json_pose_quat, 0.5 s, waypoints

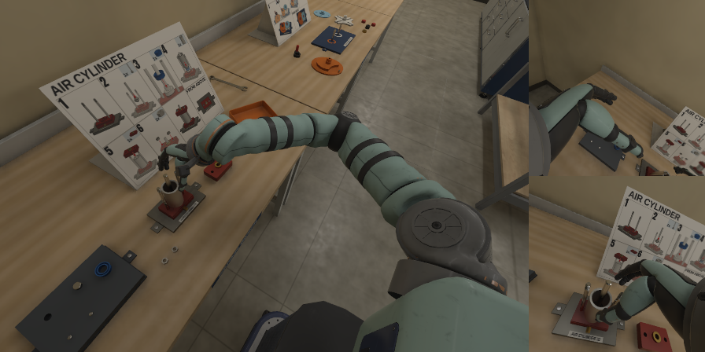R 571 -173 121, 13 37 -92, 97 -25 3, 63, tips 13 2 105, 17 78 105, 3 77 105. L 481 153 353, 52 -74 -43, -70 -66 28, 81, tips 13 10 103, 18 -89 104, 3 -89 105. Base. Camera 255 17 596, 24 -54 -81, -85 -52 10
{"right": {"position": [0.571, -0.173, 0.121], "rotation": [0.109, -0.773, -0.602, -0.167], "gripper": 0.063, "thumb": [0.013, 0.002, 0.105], "index": [0.017, 0.078, 0.105], "middle": [0.003, 0.077, 0.105]}, "left": {"position": [0.481, 0.153, 0.353], "rotation": [0.315, 0.802, -0.267, 0.431], "gripper": 0.081, "thumb": [0.013, 0.010, 0.103], "index": [0.018, -0.089, 0.104], "middle": [0.003, -0.089, 0.105]}, "base": [0.000, 0.000, 0.000]}

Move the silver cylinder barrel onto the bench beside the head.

{"right": {"position": [0.570, -0.159, 0.088], "rotation": [0.127, -0.794, -0.567, -0.176], "index": [0.017, 0.077, 0.105]}, "left": {"rotation": [0.314, 0.802, -0.268, 0.431]}}
